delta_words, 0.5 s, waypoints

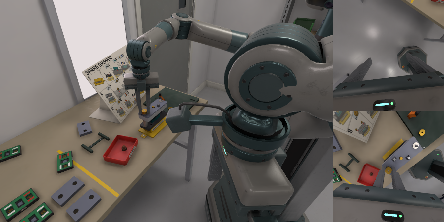R -99 468 654, 0 100 0, 100 0 8, 23. L 97 329 161, 0 100 0, -3 0 100, 128. Base. Camera 604, 0 59 81, 100 1 0

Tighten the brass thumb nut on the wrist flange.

R right 2 cw 16 open 11 L right 0 B500500500
